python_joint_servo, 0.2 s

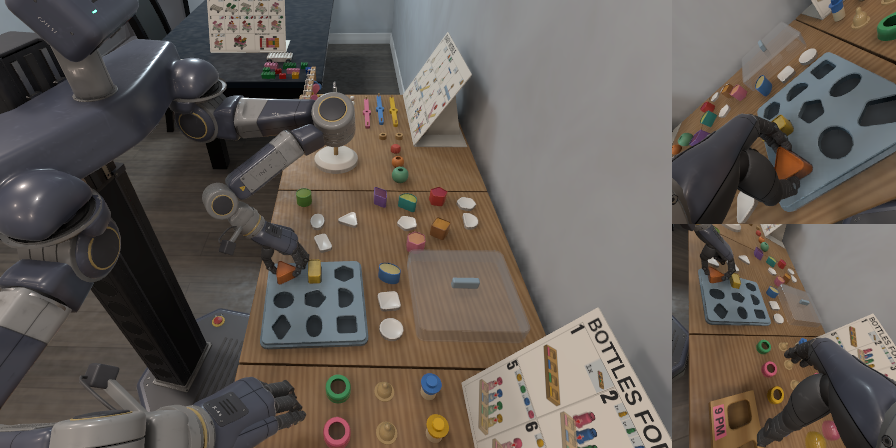R joints 85 80 -64 94 110 -93 -48, 400 -361 212, 0 0 -100, 50 86 0, 96, tips 15 -12 123, 21 106 124, 4 106 125, -13 107 122, -28 104 102. L joints 2 88 -120 129 47 -100 147, 298 49 40, 2 0 -100, -97 -22 -2, 37, tips 15 -21 124, 24 -71 125, 6 -75 125, -10 -43 56, -22 -41 51. Torso joints 486. Camera 564 -514 759, -17 71 -68, 97 22 -2
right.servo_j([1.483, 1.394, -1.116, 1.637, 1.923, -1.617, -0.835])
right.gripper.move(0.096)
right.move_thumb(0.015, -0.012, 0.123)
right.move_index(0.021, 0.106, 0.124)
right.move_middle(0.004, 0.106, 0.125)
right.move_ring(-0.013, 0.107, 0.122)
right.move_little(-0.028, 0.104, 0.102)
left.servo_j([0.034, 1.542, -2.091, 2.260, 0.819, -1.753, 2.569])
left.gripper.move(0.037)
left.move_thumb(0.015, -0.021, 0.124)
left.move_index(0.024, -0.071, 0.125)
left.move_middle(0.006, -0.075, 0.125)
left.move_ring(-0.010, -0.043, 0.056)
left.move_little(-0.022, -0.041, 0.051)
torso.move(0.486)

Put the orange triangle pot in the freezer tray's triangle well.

left.servo_j([0.034, 1.541, -2.092, 2.259, 0.817, -1.753, 2.571])
left.gripper.move(0.039)
left.move_thumb(0.015, -0.020, 0.124)
left.move_index(0.024, -0.073, 0.125)
left.move_middle(0.006, -0.077, 0.125)
left.move_ring(-0.010, -0.042, 0.056)
left.move_little(-0.021, -0.041, 0.051)
